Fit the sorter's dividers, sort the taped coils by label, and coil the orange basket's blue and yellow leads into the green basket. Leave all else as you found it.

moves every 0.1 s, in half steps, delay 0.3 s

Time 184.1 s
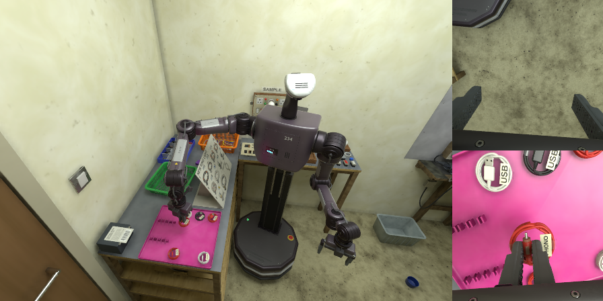C536 R440729415502600498593498463010e449635487 L628747374500600500589500455110e634708461

R445492609497490504500
R461494617499488506500
R471494621499484506500
R481496623499480506500
R491496623498478508500
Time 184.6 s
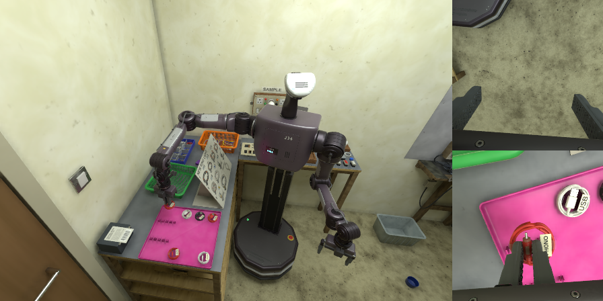C536 R419727442499600495596499470010e450635512 L628747374500600500589500455110e634707461

R501496625500476508500e554516603
R508496626502476509500e561518599
R511498625505476507500e564510587
R508498626507474508500e566506575
R504500626509474506500e561492562
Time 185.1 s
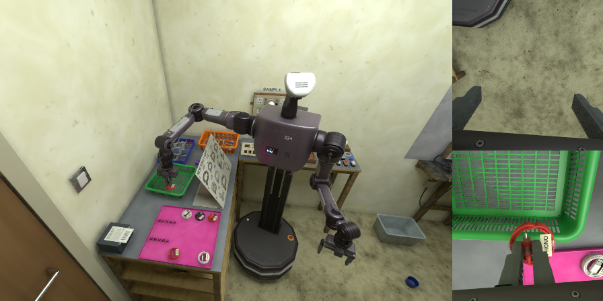C536 R416727476494600493599506491010e463638542 L628747374500600500589500455110e634708461

R504500626509476504500e555474550
R504498628512480502500
R504498629512482500500
R504498628511484498500
R506500628511488496500e533482519
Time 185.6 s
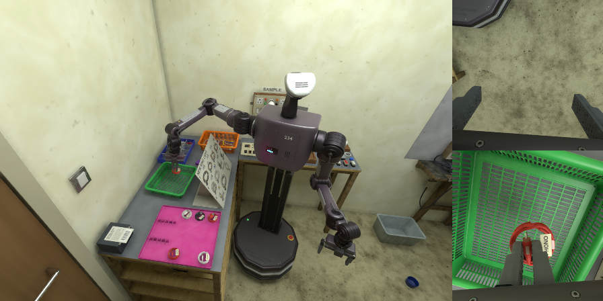C536 R417727512490599498598510515010e480634558 L628747374500600500589500455110e634708461

R504500628511492494500e524486513
R504502628510496492500e513490507
R504504628508498493500
R502506627505500495500
R502506627503502496500
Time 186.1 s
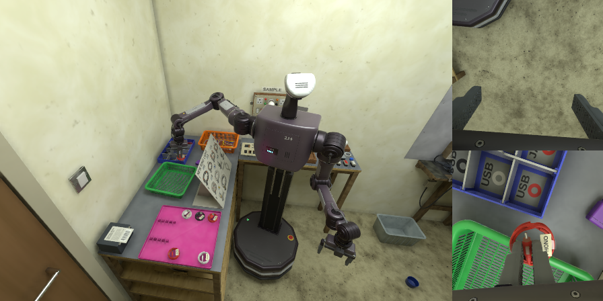C536 R418727551494600508596503527010e488630563 L628746374500600500589500455110e634708461

R501506623502504498500
R501508613502504500500
R500512596e481524492
R500518559502502502500e487532495
R501522525
